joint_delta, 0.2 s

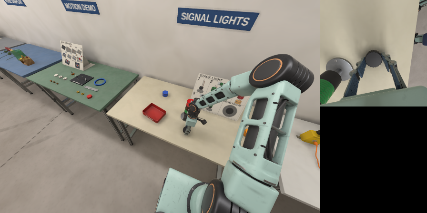R joints 9 53 31 114 -55 30 -35, 444 126 25, 0 0 -100, -99 -12 0, 55. Torso joints 430. Base. Camera -9 164 763, 61 25 -76, 38 -93 0

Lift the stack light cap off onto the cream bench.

R492499494501495498509520 B500500500
